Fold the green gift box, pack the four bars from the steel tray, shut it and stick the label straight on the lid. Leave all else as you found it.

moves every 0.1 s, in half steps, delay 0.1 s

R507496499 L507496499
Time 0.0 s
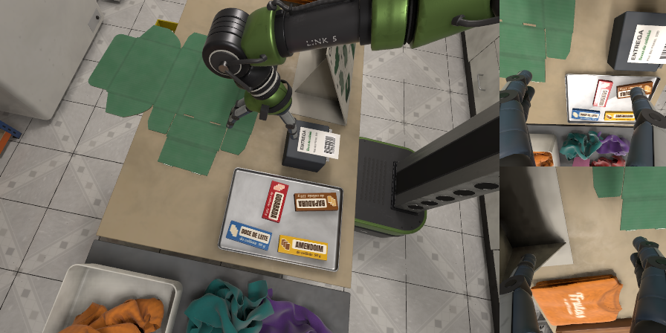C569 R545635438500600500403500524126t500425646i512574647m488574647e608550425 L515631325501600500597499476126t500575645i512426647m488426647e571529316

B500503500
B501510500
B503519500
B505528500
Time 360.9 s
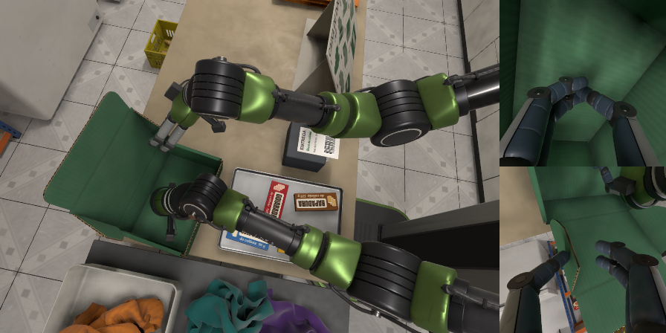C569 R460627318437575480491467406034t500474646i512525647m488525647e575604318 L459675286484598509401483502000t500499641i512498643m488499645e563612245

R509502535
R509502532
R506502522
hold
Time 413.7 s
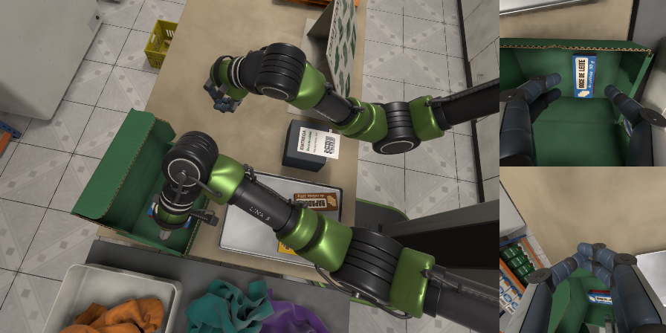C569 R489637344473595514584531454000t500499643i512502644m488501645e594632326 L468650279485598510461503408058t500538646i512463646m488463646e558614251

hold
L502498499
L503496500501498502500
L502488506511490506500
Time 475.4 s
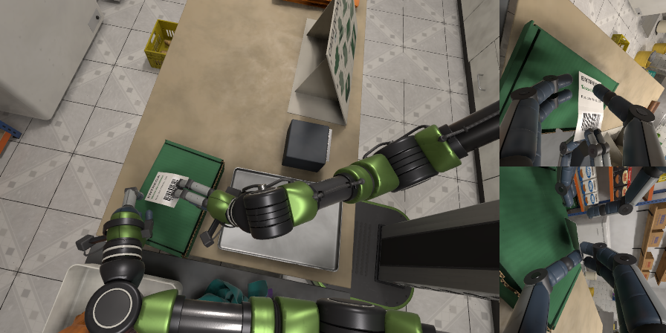C569 R470642288413532537474405520000t500492645i512504646m488507646e593628302 L448644280486582556487442581027t500523646i512478647m488478646e545607226

R501504502 L502496509
R503510500 L500494518
R506514500499500498500 L502494530
R510518499498500494500 L506494537
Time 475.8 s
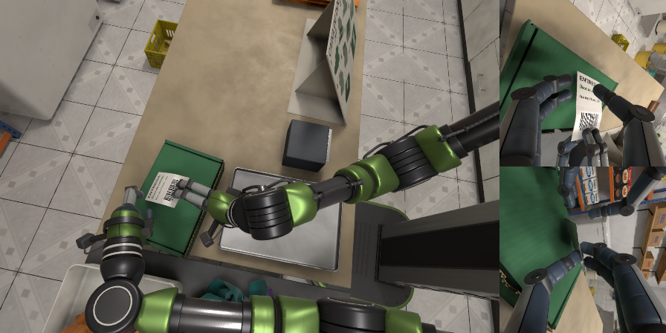C569 R470643288413532537474405520000t500492645i512504646m488507646e593628302 L448644282487582556487442581027t500523646i512478647m488478646e544606226

R513518500495500488500 L510498542
R514516498495500485500 L512502548
R513514497494500484500 L513506549
R511512498494500484500 L514510546
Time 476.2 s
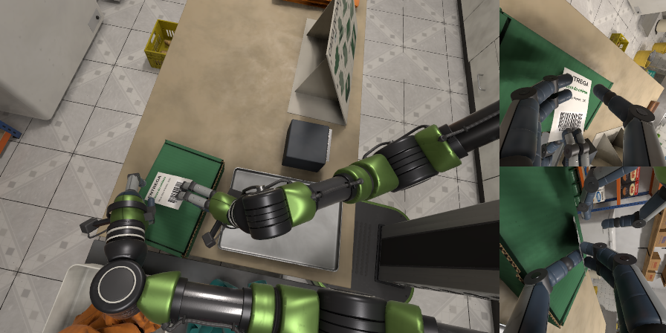C569 R472646288415537536469408522000t500492645i512504646m488507646e593627302 L449644289487582556487442581027t500523646i512478647m488478646e545606230

R507510499493500482500 L514512541
R504508502494500481500 L513514534
R504506502m500494497 L511508522
R504504502498500494500
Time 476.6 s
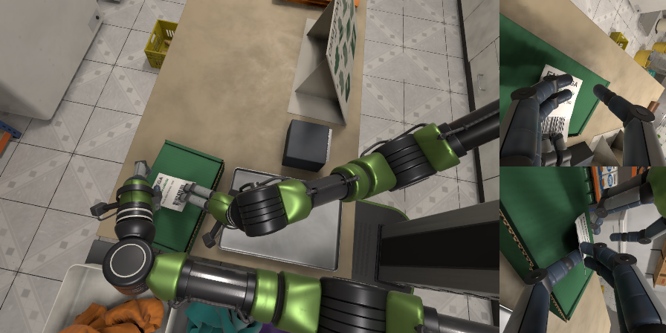C569 R473649288419548535459412525000t500492645i512504646m488507646e590625302 L450647296487582556486442581027t500523646i512478647m488478646e546606233

R503500500
hold
hold
R501496502500498500500 L506504500
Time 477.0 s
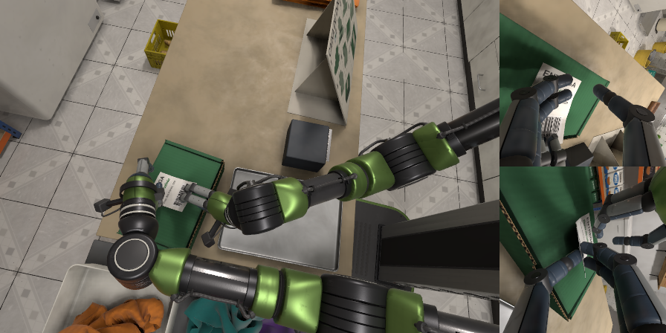C569 R473650288421550534457414526000t500492645i512504646m488507646e589625302 L451647298486582556487442581027t500523646i512478647m488478646e546607234

R500496500 L507510502
R500496500500496500500 L508514503
L508512503
L508508503
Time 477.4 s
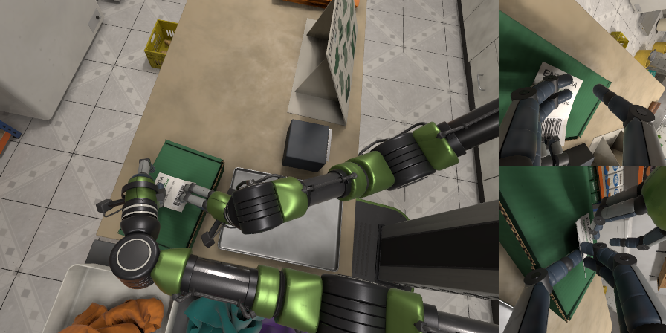C569 R473649287420550533456414526000t500492645i512504646m488507646e589624302 L451649298486582556487442581027t500523646i512478647m488478646e546607234

hold
hold
hold
L504500499
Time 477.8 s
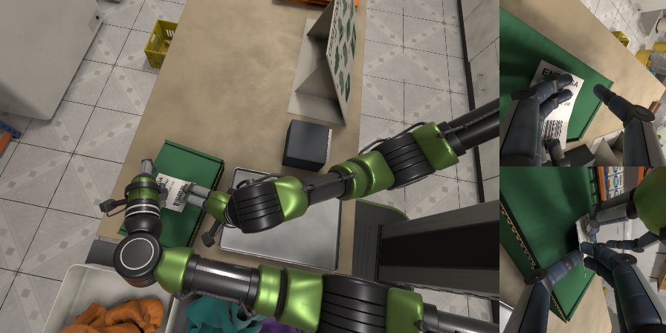C569 R473649287420550533456414525000t500492645i512504646m488507646e589625302 L452650298486582556487442581027t500523646i512478647m488478646e547608234

L504504499
L504508499
L506508500
L504506502
